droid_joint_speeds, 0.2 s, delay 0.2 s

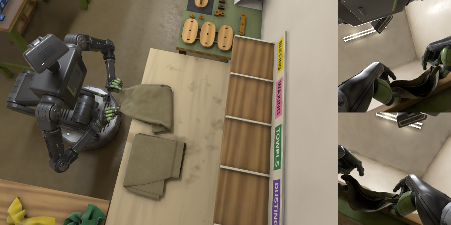R joints 12 48 -64 124 -123 -65 129, 364 -93 765, 90 38 22, -24 0 97, 22, tips 15 21 125, 15 72 125, 6 43 74, -10 40 66, -22 39 60. L joints 19 36 -73 113 -134 -71 125, 349 34 755, 84 -38 40, 43 0 -90, 20, tips 15 -22 124, 15 -71 125, 6 -43 74, -10 -40 66, -21 -39 60. Torso joints 130. Base. Camera 651 -554 2102, 0 35 -94, 98 18 7

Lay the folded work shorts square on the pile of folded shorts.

[-0.05, 0.03, 0.06, 0.16, 0.28, 0.14, -0.14, 0.78, 0.000, 0.000, 0.000, 0.000, 0.000, 0.000, 0.000, 0.000, 0.000, 0.000, 0.000, 0.000, 0.000, 0.000, 0.000, -0.05, 0.01, 0.01, 0.08, 0.09, 0.08, -0.05, 0.78, 0.000, 0.000, 0.000, 0.000, 0.000, 0.000, 0.000, 0.000, 0.000, 0.000, 0.000, 0.000, 0.000, 0.000, 0.000, 0.000, 0.000, 0.000, 0.00]
